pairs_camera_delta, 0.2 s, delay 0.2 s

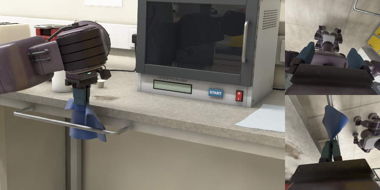R -186 16 1359, -3 97 22, -48 18 -86, 8. L -578 -234 1374, -3 97 23, 88 13 -45, 94. Camera 1294, 3 -97 -23

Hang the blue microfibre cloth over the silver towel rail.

R: position x=-23 y=+48 z=-28 rotation rx=+0.0 ry=+0.0 rz=+0.1 grip=-2 | L: position x=+0 y=+0 z=+0
